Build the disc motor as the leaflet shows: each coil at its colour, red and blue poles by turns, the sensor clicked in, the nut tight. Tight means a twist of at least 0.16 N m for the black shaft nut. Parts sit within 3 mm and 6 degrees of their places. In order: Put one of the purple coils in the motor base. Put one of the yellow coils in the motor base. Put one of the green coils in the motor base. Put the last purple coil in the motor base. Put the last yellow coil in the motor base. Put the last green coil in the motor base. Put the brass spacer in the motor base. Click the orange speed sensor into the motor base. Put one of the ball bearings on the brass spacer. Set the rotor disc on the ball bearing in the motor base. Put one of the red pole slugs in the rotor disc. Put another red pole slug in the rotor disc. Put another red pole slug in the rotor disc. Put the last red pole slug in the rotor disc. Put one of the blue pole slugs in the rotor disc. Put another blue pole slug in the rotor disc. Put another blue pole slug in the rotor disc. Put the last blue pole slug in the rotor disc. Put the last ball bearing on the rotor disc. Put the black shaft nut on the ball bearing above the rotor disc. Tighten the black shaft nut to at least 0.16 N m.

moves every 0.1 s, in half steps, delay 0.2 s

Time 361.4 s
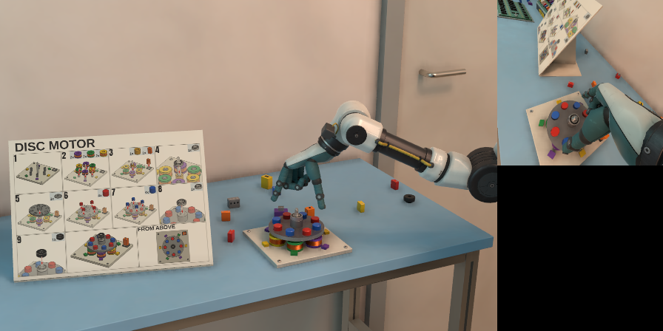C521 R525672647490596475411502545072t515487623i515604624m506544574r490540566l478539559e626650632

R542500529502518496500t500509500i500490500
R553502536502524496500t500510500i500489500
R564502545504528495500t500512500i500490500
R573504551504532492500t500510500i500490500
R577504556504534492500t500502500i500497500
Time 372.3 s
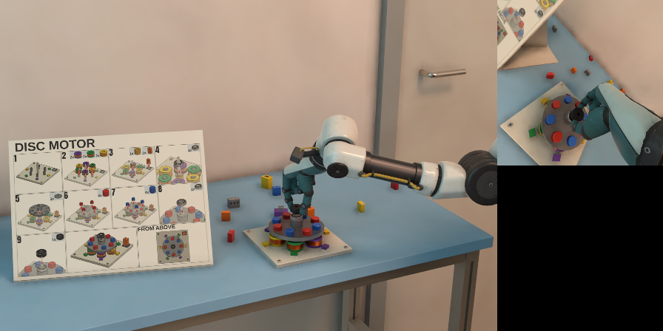C521 R525676648498600501438498578013t515528624i515567625m507545563r490543556l478542551e619646616

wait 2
Rt501506499i501494499m500500501r500500501l500500501
Rt500497500i500503500m500500502r500499502
Rt499495500i501505500m500500503l500499502
Rt494497500i506503500r500499502l501499502
Rt487501500i512499500m500500502r500500502l501499502
Rt484506500i516494500m500500502r500500502
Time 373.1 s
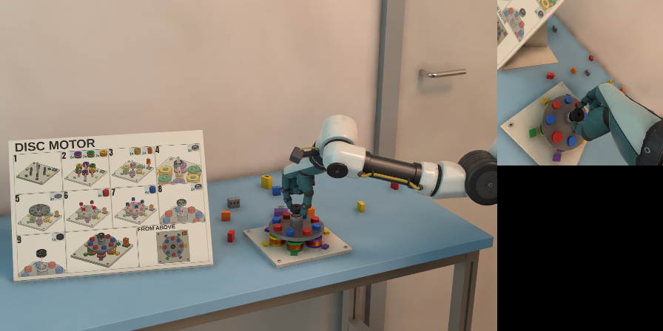C521 R525676647498600501438498578018t514525624i516571626m507545565r490542558l478541552e619646616

Rt487509500i512492500l500500501
Rt496509500i505491500m500500502r500500501l500500501
Rt504511499i497490498r500500501l500500501
Rt509511499i494489498
Rt509506500i495493498
